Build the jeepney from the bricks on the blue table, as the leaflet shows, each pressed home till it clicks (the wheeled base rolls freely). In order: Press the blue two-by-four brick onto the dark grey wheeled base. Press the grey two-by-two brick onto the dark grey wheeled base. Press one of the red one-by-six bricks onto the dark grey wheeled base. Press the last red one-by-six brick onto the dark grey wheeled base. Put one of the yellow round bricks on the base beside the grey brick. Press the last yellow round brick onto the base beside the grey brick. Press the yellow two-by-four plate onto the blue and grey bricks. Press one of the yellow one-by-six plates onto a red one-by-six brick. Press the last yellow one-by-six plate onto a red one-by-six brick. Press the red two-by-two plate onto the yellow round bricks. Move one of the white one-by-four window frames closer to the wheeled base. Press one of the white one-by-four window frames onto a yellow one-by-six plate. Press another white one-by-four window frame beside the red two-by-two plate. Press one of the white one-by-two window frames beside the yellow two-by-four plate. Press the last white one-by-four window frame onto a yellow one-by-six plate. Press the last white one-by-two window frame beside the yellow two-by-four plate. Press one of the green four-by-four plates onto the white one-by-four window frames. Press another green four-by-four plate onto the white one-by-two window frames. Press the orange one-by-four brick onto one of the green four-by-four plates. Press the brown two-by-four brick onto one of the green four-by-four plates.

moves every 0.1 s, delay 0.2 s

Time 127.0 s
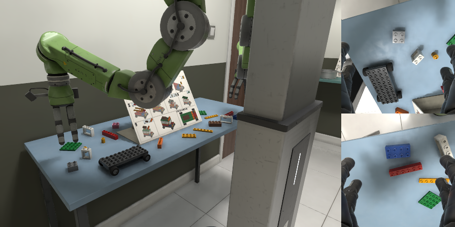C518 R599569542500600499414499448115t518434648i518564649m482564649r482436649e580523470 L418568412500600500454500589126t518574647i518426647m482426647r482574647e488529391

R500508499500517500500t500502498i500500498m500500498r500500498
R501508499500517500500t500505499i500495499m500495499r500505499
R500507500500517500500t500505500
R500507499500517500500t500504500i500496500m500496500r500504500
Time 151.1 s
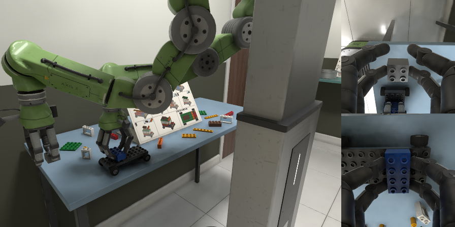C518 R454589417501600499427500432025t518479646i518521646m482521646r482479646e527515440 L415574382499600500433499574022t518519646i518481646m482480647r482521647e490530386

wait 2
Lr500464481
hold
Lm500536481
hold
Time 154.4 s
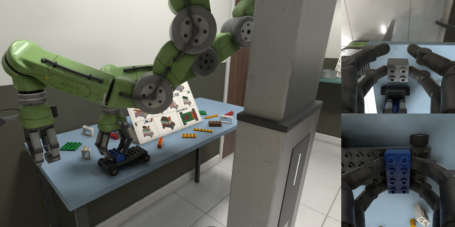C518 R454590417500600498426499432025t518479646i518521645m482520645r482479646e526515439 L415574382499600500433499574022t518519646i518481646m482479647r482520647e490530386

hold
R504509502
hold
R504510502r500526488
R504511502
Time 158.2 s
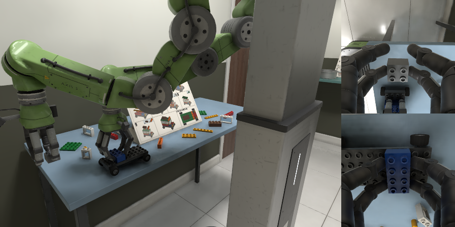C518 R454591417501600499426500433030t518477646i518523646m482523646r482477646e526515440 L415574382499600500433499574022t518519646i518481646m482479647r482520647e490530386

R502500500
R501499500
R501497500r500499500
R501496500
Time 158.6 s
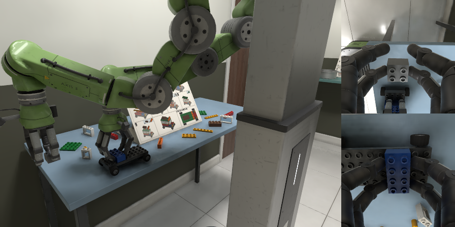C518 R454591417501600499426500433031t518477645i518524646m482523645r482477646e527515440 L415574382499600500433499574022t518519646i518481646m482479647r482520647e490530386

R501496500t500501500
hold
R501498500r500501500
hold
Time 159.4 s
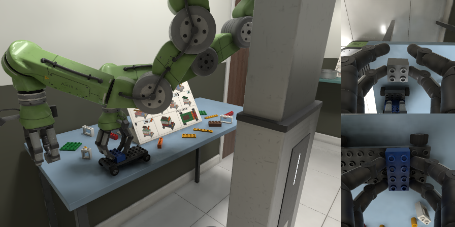C518 R454589417501600499426500433031t518477645i518524646m482524646r482477646e527515440 L415574382499600500433499574022t518519646i518481646m482479647r482520647e490530386

Rt500500501r500504501
R502500500t500504499i500494498m500494498r500506498
Rt500513495i500482493m500482493r500519492
Rt500520491i500471487m500471487r500529486
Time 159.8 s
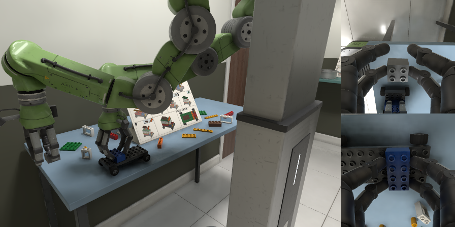C518 R454589417501600499426500433029t518478647i518523647m482523647r482478647e527515440 L415574382499600500433499574022t518519646i518481646m482479647r482520647e490530386

Rt500518493i500474489m500474489r500527488
Rr500525489
Rm500474489r500526489
hold
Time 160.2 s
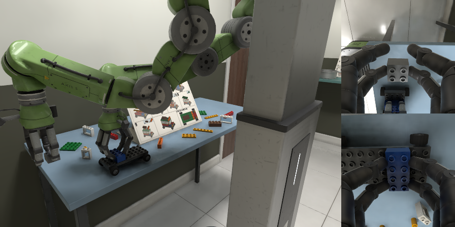C518 R454589417501600499426500433026t518480646i518521646m482521646r482480646e527515440 L415574382499600500433499574022t518519646i518481646m482479647r482520647e490530386

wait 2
R501500500
R502501500
R503502500
R503504500
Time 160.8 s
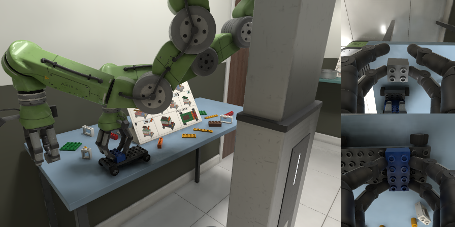C518 R454590417501600499426500433026t518480646i518521646m482521646r482480646e527515440 L415574382499600500433499574022t518519646i518481646m482479647r482520647e490530386

R503505501
R504507501
R504508501
R505509501
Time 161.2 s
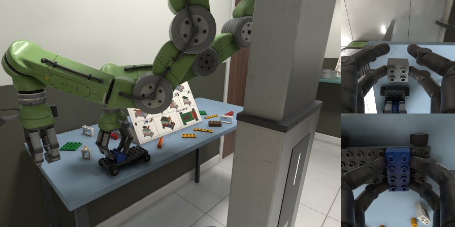C518 R454590417500600499426499433026t518480646i518521646m482521646r482480646e527515440 L415574382499600500433499574022t518519646i518481646m482479647r482520647e490530386

R505511501
R506512501
R506512501t500518493i500474489m500474489
R507513502
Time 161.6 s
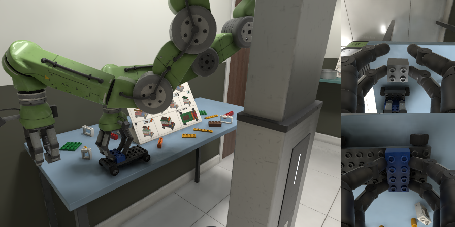C518 R454590417500600498426499433025t518480646i518521645m482521645r482480645e527515440 L415574382499600500433499574022t518519646i518481646m482479647r482520647e490530386

hold
R507513502i500473489m500473489r500527489
hold
hold
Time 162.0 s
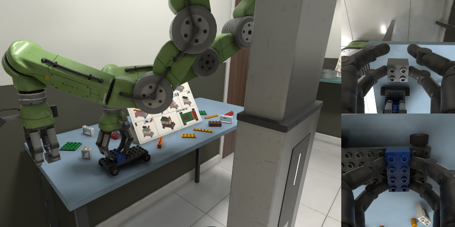C518 R454590417500600498426499433025t518480645i518521645m482521645r482480645e527515440 L415574382499600500433499574022t518519646i518481646m482479647r482520647e490530386

hold
hold
R506512501
R506510501
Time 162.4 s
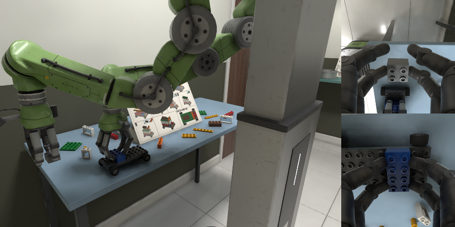C518 R454590417500600498426499433025t518480645i518521645m482521645r482480645e527515440 L415574382499600500433499574022t518519646i518481646m482479647r482520647e490530386

R505508501
R504506501
R503504501
R502502500
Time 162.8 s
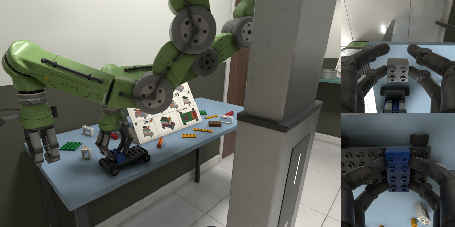C518 R454590417500600499426499433025t518480645i518521645m482521645r482480645e527515440 L415574382499600500433499574022t518519646i518481646m482479647r482520647e490530386

R502500500
R502499500
R501499500t500514495i500479492m500479492r500521492
Rt500505499i500493498m500493498r500508498
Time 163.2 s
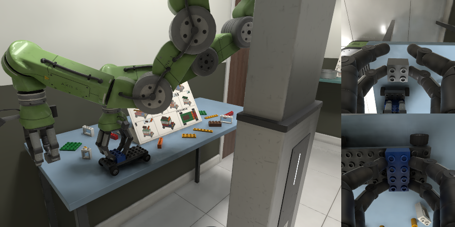C518 R454590417501600499426500433025t518480646i518521646m482521645r482480646e527515440 L415574382499600500433499574022t518519646i518481646m482479647r482520647e490530386

Rt500499500i500501500m500501500r500499500
Rt500499500i500501500m500501500r500499500
Rt500498500i500501500m500501500r500499500
Rt500498500i500502500m500502500r500498500
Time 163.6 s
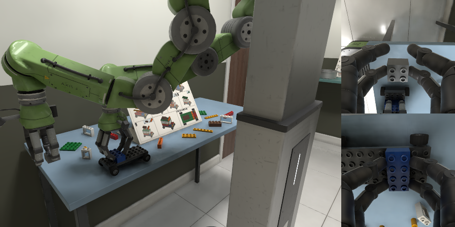C518 R454590417501600499426500433030t518477646i518523646m482523646r482477646e527515440 L415574382499600500433499574022t518519646i518481646m482479647r482520647e490530386

Rt500497500i500503500m500503500r500497500
hold
Rt500498500r500497500
Rt500498500i500502500m500502500
Rr500498500
hold
Rt500499500
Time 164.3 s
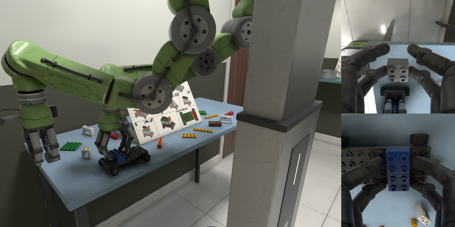C518 R454590417501600499426500433039t518473646i518527646m482527646r482473646e527515440 L415574382499600500433499574022t518519646i518481646m482479647r482520647e490530386

Rr500499500
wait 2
R502496500e499492499 Le500494500
R502492500
R501487500
R502483500
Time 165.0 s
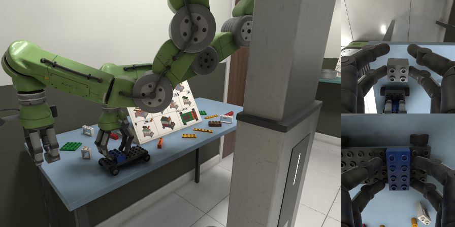C518 R454588417501600499426500433039t518472646i518527646m482527646r482472646e527513440 L415574382499600500433499574022t518519646i518481646m482479647r482520647e490528386

R504475503501501501500
R508474508501502501500
R517481518501504500500
R526489529500506499500
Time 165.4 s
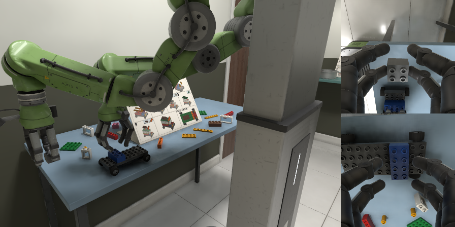C518 R455579418500600499425499434039t518472646i518527646m482527646r482472646e530513441 L415574382499600500433499574022t518519646i518481646m482479647r482520647e490529386

R532496536500508499500
R533499538500509500500
R533500538501509500500t500503499i500495499m500495499r500505499
R532501538501509499500t500501500i500500501m500500501r500501500
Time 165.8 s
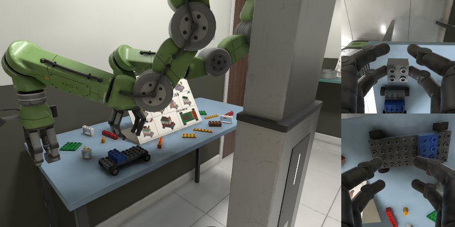C518 R467576432499600499419499442039t518472646i518527646m482527646r482472646e543517448 L415574382499600500433499574022t518519646i518481646m482479647r482520647e490529386

R532501538500509499500t500503500i500496500m500496500r500504500e530509513
R532501538500509499500t500500501i500501501m500501501r500499501 L501500500
R532501538501509499500 L504500503
R531501537501509499500 L509500506
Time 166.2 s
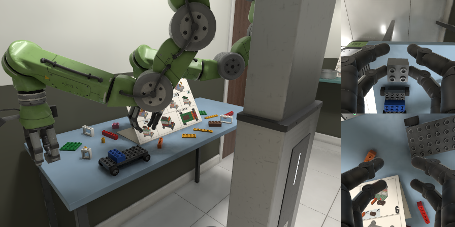C518 R480576448499600499412499453034t518475646i518525646m482525646r482475646e557521453 L415574382499600501433499574022t518519646i518481646m482479647r482520647e490529386

R531500537501508499500 L515502511
R532500538501508500500 L520505516
R532500537501509500500 L525506520
R533501536500509499500 L527506522
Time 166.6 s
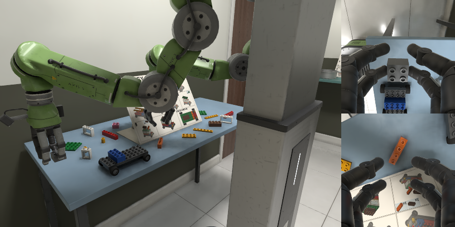C518 R493576463499600499407499464036t518474647i518526647m482526647r482474647e569522455 L420575386499600500433499574022t518519646i518481646m482479647r482520647e495530387

R533500537500509499500 L528506523
R532500537501509500500t500501500i500499500m500499500r500501500 L528507523
R532500537501509500500 L528506523
R532500537501509499500 L527506523
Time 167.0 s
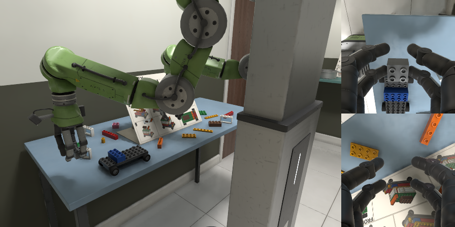C518 R506576479499600499403499477036t518474647i518526647m482526647r482474647e579522453 L432578396499600500433499574022t518519646i518481646m482479647r482520647e507531386

R531500537501509499500 L527507522
R531501537501509500500 L525508520
R531501535501510500500e501506493 L519511515e509499495
R531501534501511499500 L511513509
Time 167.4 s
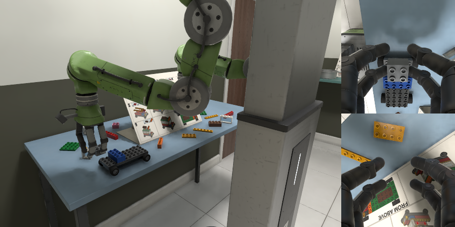C518 R519577494499600499401499490034t518475647i518525647m482525647r482475647e582521450 L443581405499600500433499574022t518519646i518481646m482480647r482520647e516531383

R531501533501513499500 L506513504
R531501532501514499500 L502510502
R531501530501514499500 L500507500
R531501529501515499500 L500505499
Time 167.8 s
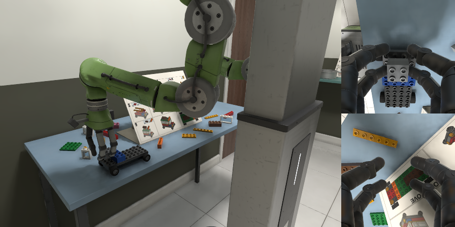C518 R534577510499600499401499510034t518475647i518525647m482525647r482475647e580523449 L446587408499600500433499574022t518519646i518481646m482479647r482520647e518531382

R530501529501515499500 Lr500464481
R530501529501516500500
R530501529501516500500 Lm500536481
R530501528501515499500
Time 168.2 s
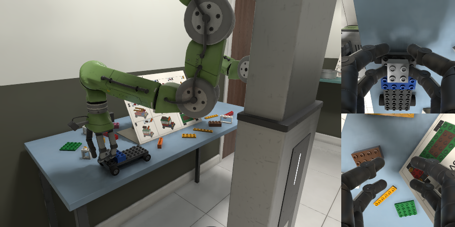C518 R545577520499600500404499529034t518475647i518525647m482525647r482475647e577523451 L446587408499600501433499574022t518519646i518481646m482480646r482520647e518532382

R529501527500514499500
R530502527500513499500
R531502525501511499500
R531503523501509499500
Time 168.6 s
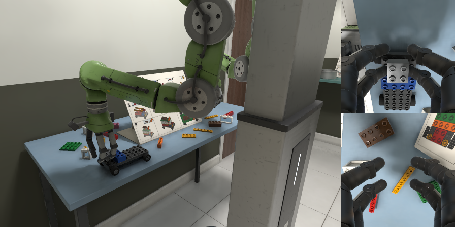C518 R558578532499600499413499548034t518475647i518525647m482525647r482475647e575523458 L446587408499600501433499574022t518519646i518481646m482480646r482520647e518532382

R531503522501508499500
R531503521501507499500
R531504519501506500500
R531504519500505500500
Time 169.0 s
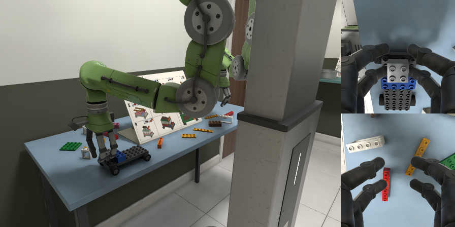C518 R572580542499600500419499559034t518475647i518525647m482525647r482475647e575523465 L446587408499600501433499574022t518519646i518481646m482480646r482520647e518532382

R530504519500505499500
R528506517501505499500t500501500i500498500m500499500r500502500
R521511512501504499500i500499500r500501500
R513515506i500499500r500501500
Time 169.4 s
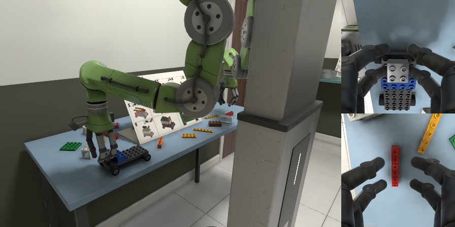C518 R584582550499600500424499565034t518475647i518525647m482525647r482475647e577523473 L446587408499600501433499574022t518519646i518481646m482480646r482520647e518532382

R505516502
R501514500
R499510499 Lm500536482
R499506499
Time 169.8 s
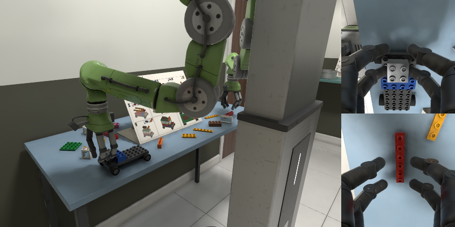C518 R588589552499600500425500566032t518476647i518524647m482524646r482476647e578524475 L446587408499600501433499574022t518519646i518481646m482480646r482520647e518532382

hold
R500500499
hold
hold
hold
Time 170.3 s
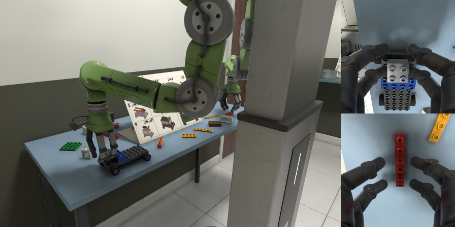C518 R588591551500600500425500566032t518476647i518524647m482524646r482476647e578525475 L446587408499600501433499574022t518519646i518481646m482480646r482520647e518532382

hold
R499499498
hold
R499499499
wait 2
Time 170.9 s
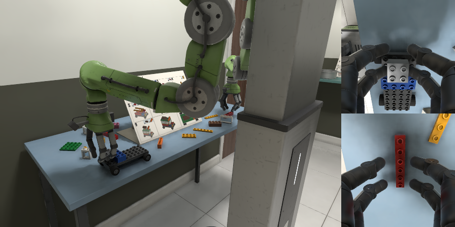C518 R587591551500600500425500566032t518476647i518524647m482524646r482476647e578525475 L446587408499600501433499574022t518519646i518481646m482480646r482520647e518532382

hold
L500501499
L499501498
hold
L499500499499500501500
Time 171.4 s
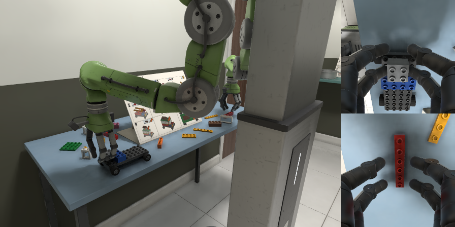C518 R587591551500600500425500566032t518476647i518524647m482524646r482476647e578525475 L446588408499600500433499574022t518519646i518481646m482480647r482521647e518532382

L500500500497500503500
L501501500496500505500
L502502501496500505500
L501502501496500505500
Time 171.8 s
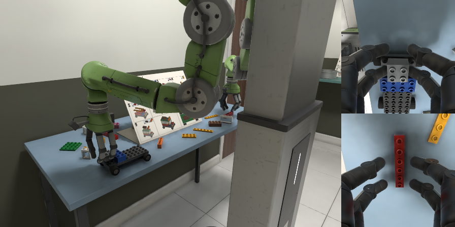C518 R587591551500600500425500566032t518476647i518524647m482524646r482476647e578525475 L445588408496600497433499574022t518519646i518481646m482480647r482521647e519532381

L501501501496500505500
L501501501496500504500
L501502501496500503500
L501502500497500503500
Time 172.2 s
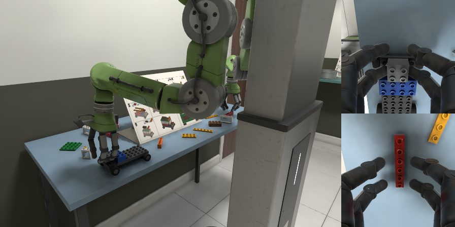C518 R587591551500600500425500566032t518476647i518524647m482524646r482476647e578525475 L446589408489599491433499574022t518519646i518481646m482480647r482521647e520531378

hold
hold
hold
hold
